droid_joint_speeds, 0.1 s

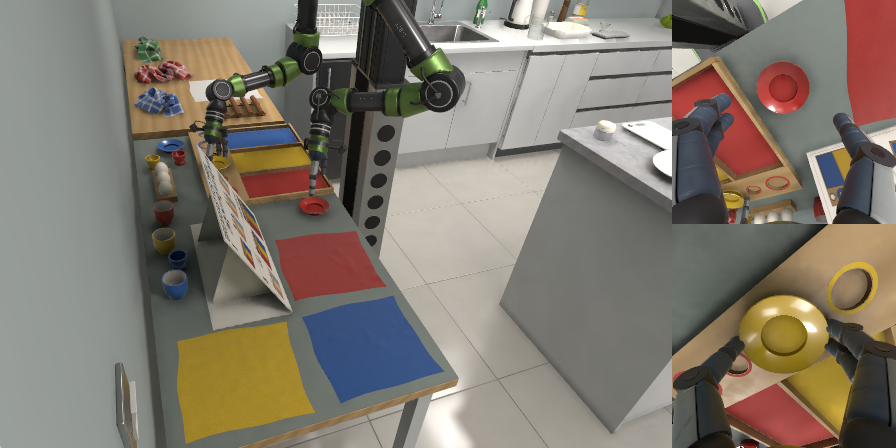R joints -21 -5 90 31 -58 126, 428 -32 843, 0 0 -100, -43 -90 0, 87, tips 0 -53 146, 12 51 147, -12 51 147. L joints -39 -53 130 -39 -89 -71, 151 254 917, 0 0 -100, 43 90 0, 113, tips 0 65 146, 12 -64 147, -12 -64 147. Torso joints 769. Base. Camera 504 1455 1685, -27 -76 -60, -96 28 8

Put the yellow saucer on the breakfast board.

[0.00, 0.00, 0.00, 0.00, 0.00, 0.00, 0.30, 0.000, -0.027, -0.001, 0.000, 0.022, -0.001, 0.000, 0.022, 0.000, 0.00, 0.00, 0.00, 0.00, 0.00, 0.00, 0.11, 0.000, 0.000, 0.000, 0.000, 0.000, 0.000, 0.000, 0.000, 0.000, 0.000, 0.000, 0.000, 0.00]
